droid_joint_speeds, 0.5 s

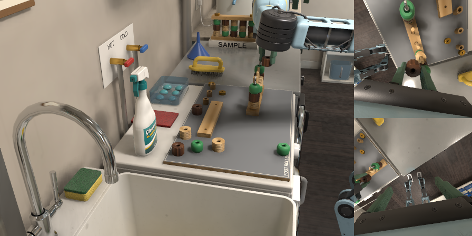R joints 132 20 -78 97 -69 106 -99, 428 -56 1173, 0 0 -100, 0 -100 0, 110. L joints 122 46 -92 115 98 -92 -31, 442 192 1017, 0 0 -100, 98 -19 0, 36. Torso joints 438. Base. Camera -92 1441 1509, 53 -69 -48, -80 -59 -3

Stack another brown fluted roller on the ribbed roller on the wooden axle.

[0.00, 0.00, 0.00, 0.00, 0.00, 0.00, 0.00, 0.00, -0.05, -0.06, -0.07, -0.19, -0.07, 0.07, -0.14, 0.77, 0.000, 0.000, 0.000, 0.000]
